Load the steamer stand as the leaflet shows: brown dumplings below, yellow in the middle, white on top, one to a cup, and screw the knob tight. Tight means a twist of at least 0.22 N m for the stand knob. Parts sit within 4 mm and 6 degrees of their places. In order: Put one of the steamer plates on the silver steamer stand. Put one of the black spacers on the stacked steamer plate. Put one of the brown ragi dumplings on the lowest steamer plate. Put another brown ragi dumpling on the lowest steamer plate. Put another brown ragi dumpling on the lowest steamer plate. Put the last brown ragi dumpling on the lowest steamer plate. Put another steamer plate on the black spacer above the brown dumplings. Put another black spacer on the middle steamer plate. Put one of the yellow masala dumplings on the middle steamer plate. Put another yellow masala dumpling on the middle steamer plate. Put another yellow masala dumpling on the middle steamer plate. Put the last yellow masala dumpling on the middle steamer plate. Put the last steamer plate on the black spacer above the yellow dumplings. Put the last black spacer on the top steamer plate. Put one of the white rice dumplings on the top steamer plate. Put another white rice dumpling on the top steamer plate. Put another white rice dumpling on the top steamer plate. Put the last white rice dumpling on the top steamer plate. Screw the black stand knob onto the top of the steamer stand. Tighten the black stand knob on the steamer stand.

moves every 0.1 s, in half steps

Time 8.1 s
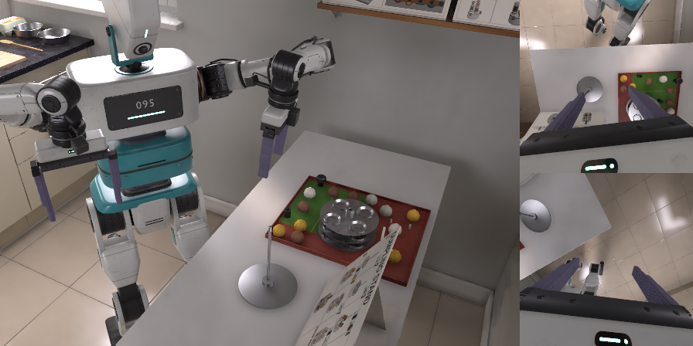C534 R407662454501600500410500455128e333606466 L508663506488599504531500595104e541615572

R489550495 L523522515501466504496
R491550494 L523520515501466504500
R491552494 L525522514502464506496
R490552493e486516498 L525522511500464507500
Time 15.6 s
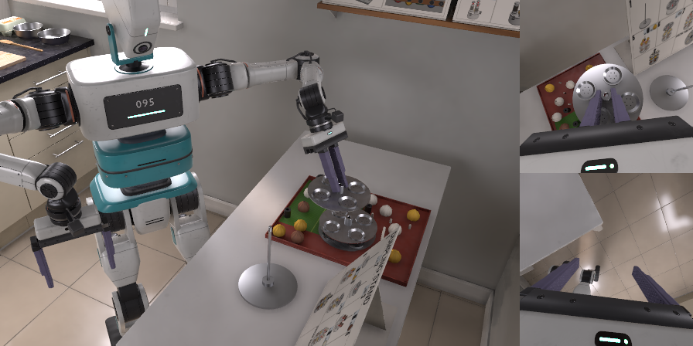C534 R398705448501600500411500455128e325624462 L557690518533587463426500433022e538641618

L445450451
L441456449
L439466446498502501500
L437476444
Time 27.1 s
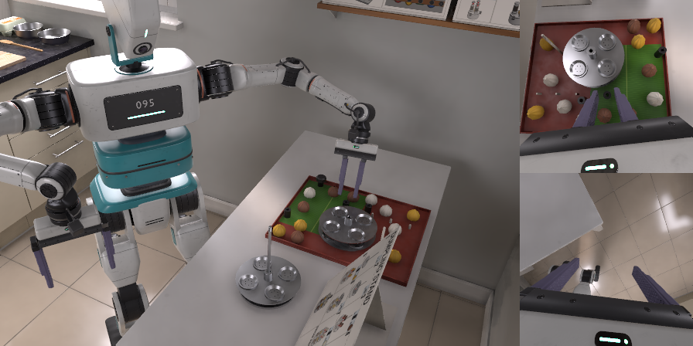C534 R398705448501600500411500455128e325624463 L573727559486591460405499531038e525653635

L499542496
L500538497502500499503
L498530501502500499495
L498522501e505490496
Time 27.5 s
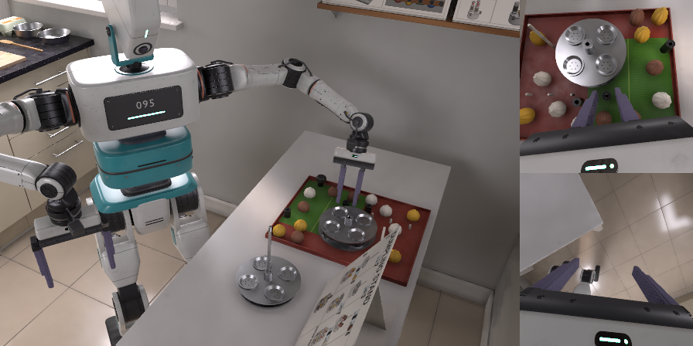C534 R398705448501600500411500455128e325624463 L572735559486591461405499531041e527653633

L500518500
L502510499500500500505
hold
hold
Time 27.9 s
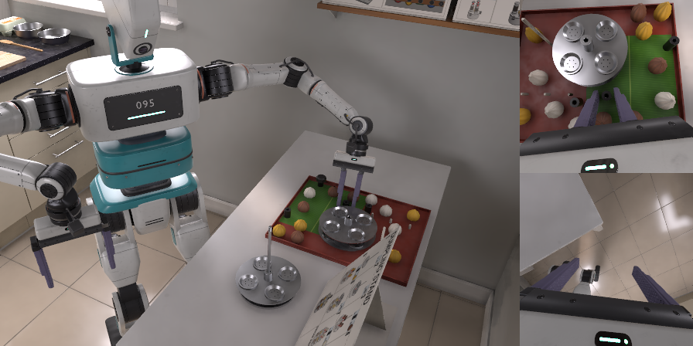C534 R398705448501600500411500455128e325624463 L572738558486591460405499531036e528652632

L500500500499500498495
hold
L500500500500500500495
hold
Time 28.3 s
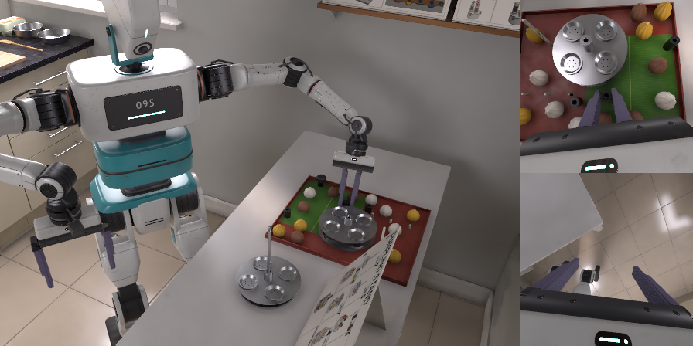C534 R398705448501600500411500455128e325624463 L572738558487591460405500531026e528652633

L500500500500500500495
hold
L500500500500500500495
hold
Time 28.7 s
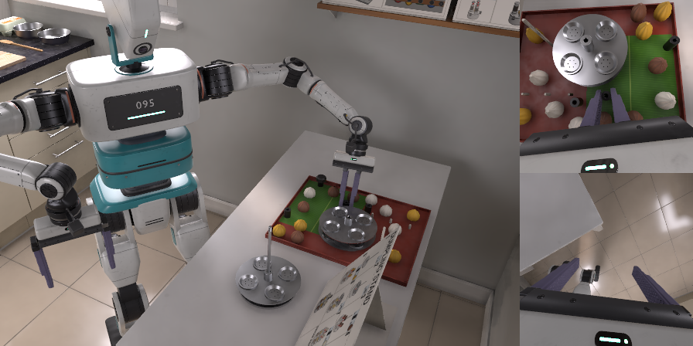C534 R398705448501600500411500455128e325624463 L572738558487591460405500531021e528652633

hold
hold
L500488500
L500474500
L497454500
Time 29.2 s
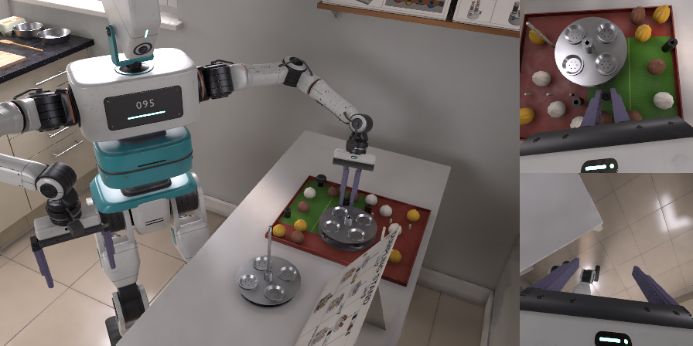C534 R398705448501600500411500455128e325624463 L572735558487591460405500531021e527652633

L494436495
L486422481501494502500
L477414465501490502500
L465420451500486500500e495500504
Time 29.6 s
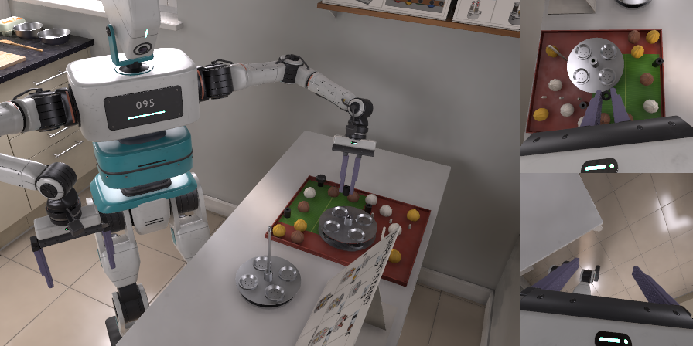C534 R398705448501600500411500455128e325624463 L569719554489591460404500527021e525650636

L454432440498482501500
L449440433498480501500
L448444431500480500500
R500500500 L449442429498480501500e522492476
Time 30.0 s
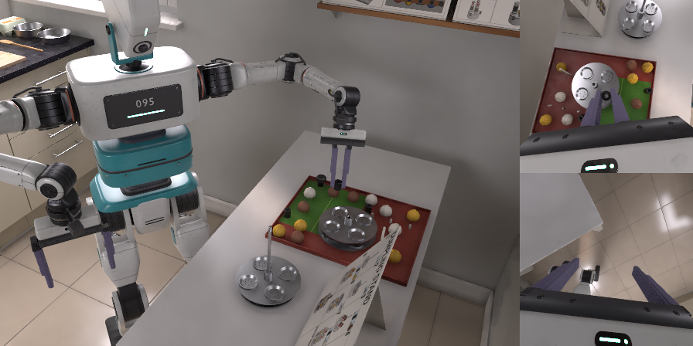C534 R398705448501600500411500455128e325623462 L559704540495591459401500512021e526649635

L447442427500480503500
L447442430500480503500
L446442428498480501500
L446446428498478501500
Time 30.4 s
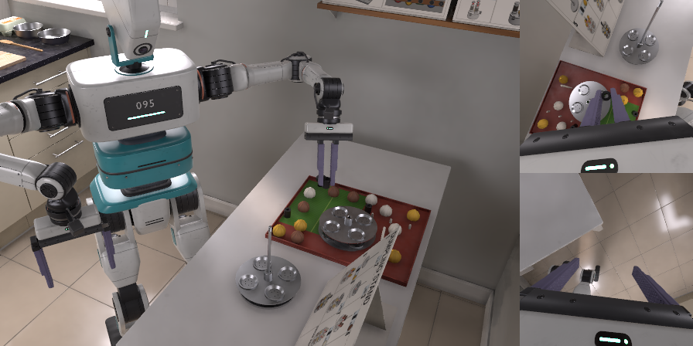C534 R398705448501600500411500455128e325624463 L549693526500591458400500499021e533645626

L445450424500478500500
L442458423500480500500
L439468423498480501500e531452416
L438476421498480501500
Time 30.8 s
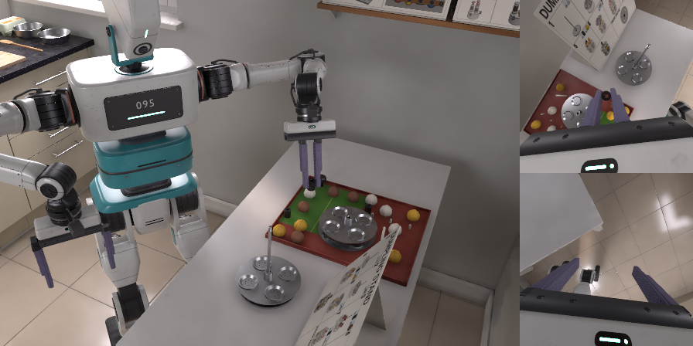C534 R398705448501600500411500455128e325624463 L535682508508591459402500481021e542636608

L439484418498480501500
L438494417498480501500
L438498417497480500500e500454387
L437500420499482498500
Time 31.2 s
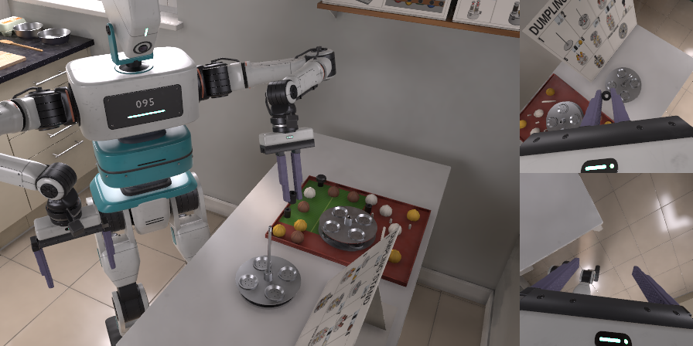C534 R398705448500600500411500455128e325624463 L521680489514591461406500466021e544625584

L439500423500482500500
L448508434498486501500
L459514450498490501500
L478520474498494501500
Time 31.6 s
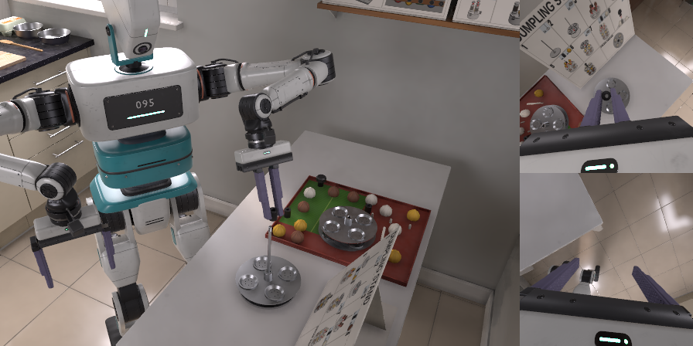C534 R398705448501600500411500455128e325624463 L511682476518591463410500457021e540620562

L491522491
L499514498e500500500
hold
hold
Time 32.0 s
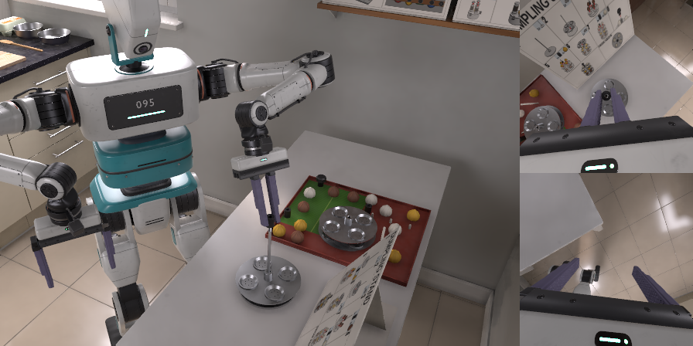C534 R398705448501600500411500455128e325624463 L509685474518591462411500455021e540620560

L500500500
hold
L503502500
L503504500
L501506502
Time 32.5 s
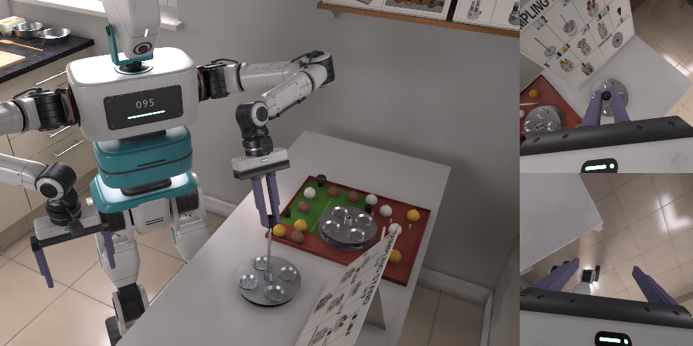C534 R398705448501600500411500455128e325624463 L509686474518591462411500455021e540620561

L501506502
L500506500
L500508500
L500512500
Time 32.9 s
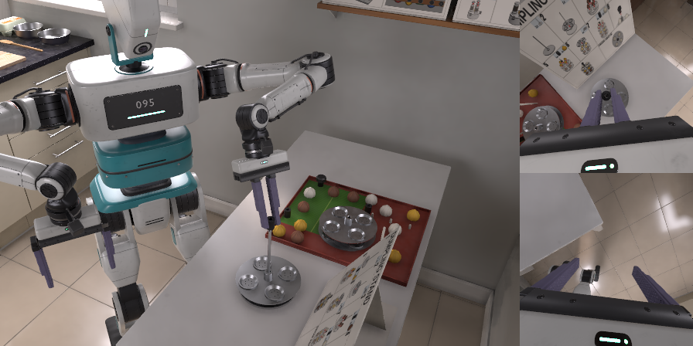C534 R398705448501600500411500455128e325624463 L509687474518591462411500455021e540621561

L500514500
L500516500
L500516500
hold
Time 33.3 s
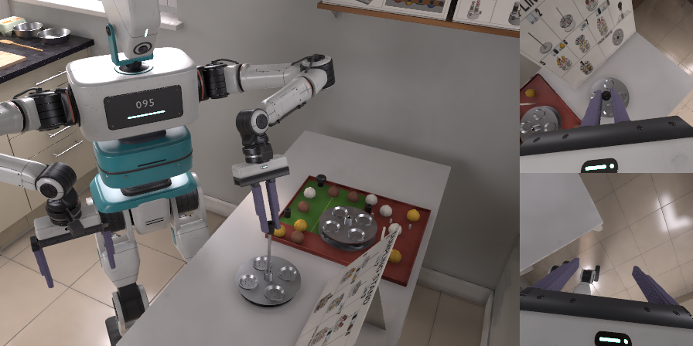C534 R398705448501600500411500455128e325624463 L509691474518591462411500455021e540623560

hold
hold
L500508500
L500518500
L500528500
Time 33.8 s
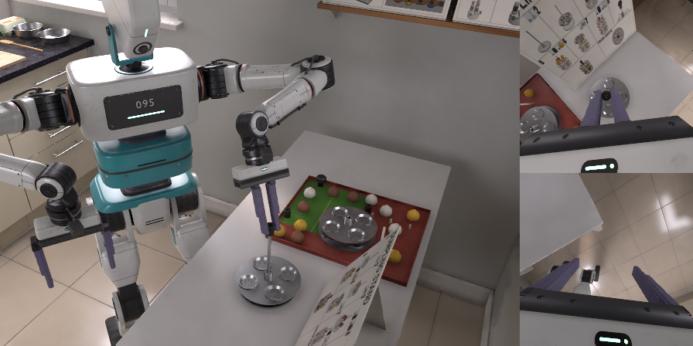C534 R398705448501600500411500455128e325624463 L509692474518591462411500455021e540623560

L502536499
L502542499
L500544500
L500544500e500512493
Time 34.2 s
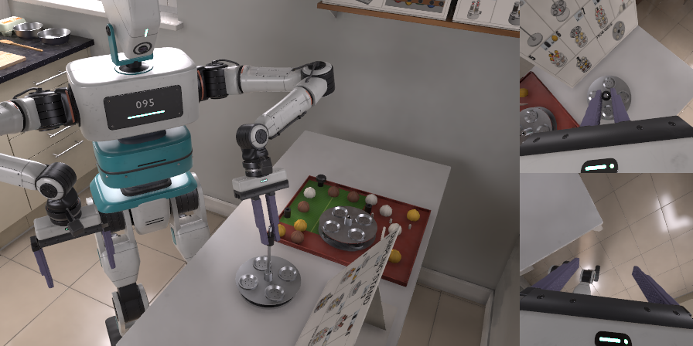C534 R398705448501600500411500455128e325624463 L509701474519591462411500455021e541627559

L500546500
L500546500
L500546500
L500544500
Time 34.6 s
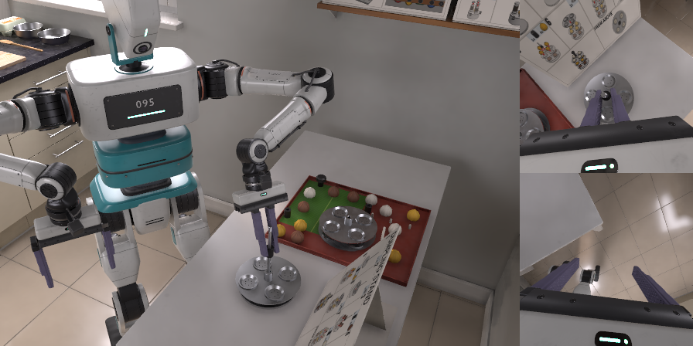C534 R398705448501600500411500455128e325624463 L509711474518591463411500455021e541631557

L498544501497498500500
L498542501
L498540501500500500500
L500532500
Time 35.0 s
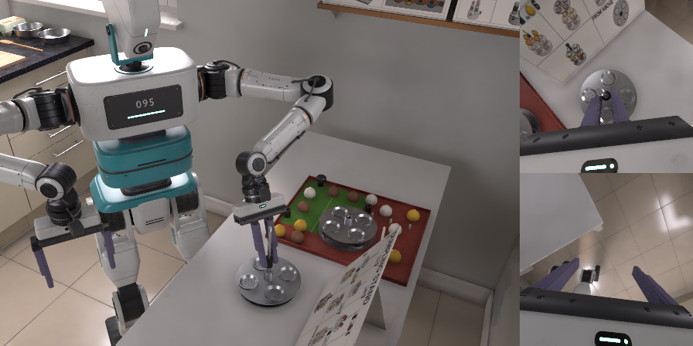C534 R398705448501600500411500455128e325624463 L509720474519590462411499454021e540636556

L500522500e498504494
L500514500
L498510501
L498508501
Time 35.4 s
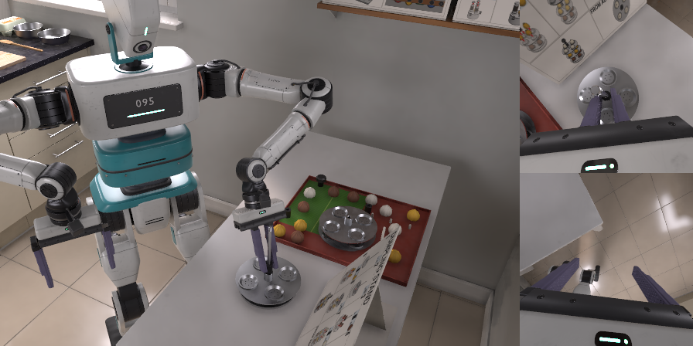C534 R398705448501600500411500455128e325623462 L509724474519591462411500455021e540637555

L500506500
hold
L500502500
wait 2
L501502502500500500515
L501502502500500500513
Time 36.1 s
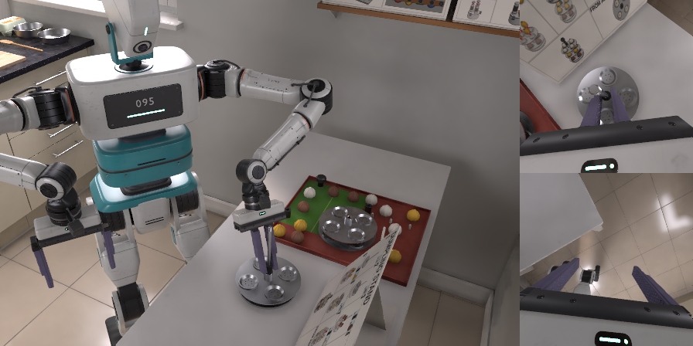C534 R398705448501600500411500455128e325623462 L509725474519591462411499455021e540638555

hold
hold
hold
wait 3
L495492506
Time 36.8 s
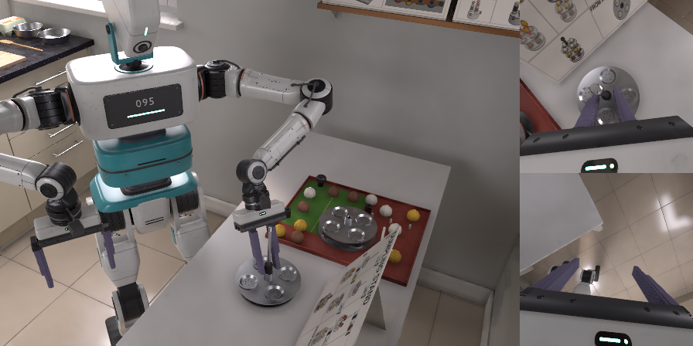C534 R398705448501600500411500455128e325623462 L509726474519591462411499455034e540638555

L492484516
L489476525
L489470535500502500500
L492468550504510502500
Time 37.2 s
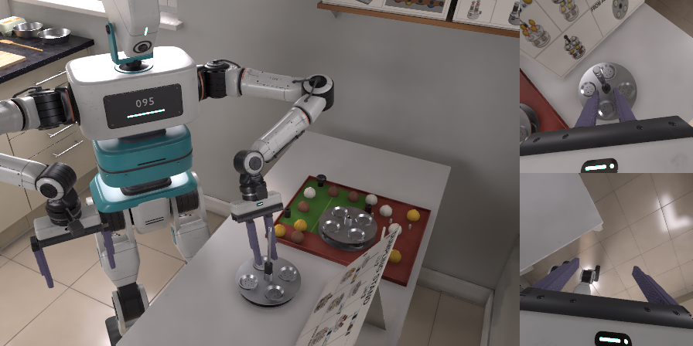C534 R398705448501600500411501455128e325623462 L507722478519590462411499455034e541636559

L502468560511518505510
L516478560515524507500
L526488553516528506515
L530496552518530504500
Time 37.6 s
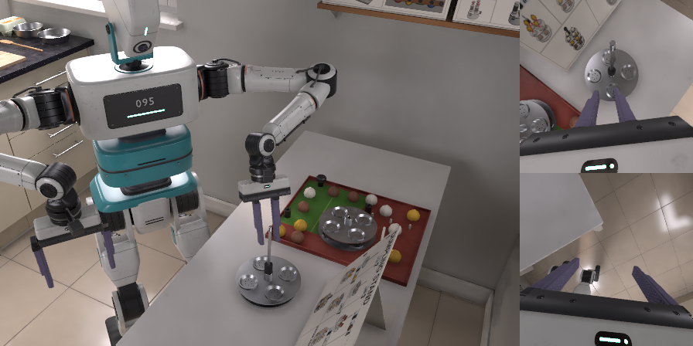C534 R398705449501600500411501455128e325623462 L509716492509594468404499471034e545633574

L532498551518530504500
L534500547518530502500
L533502545518530502500
L529506543518530502500
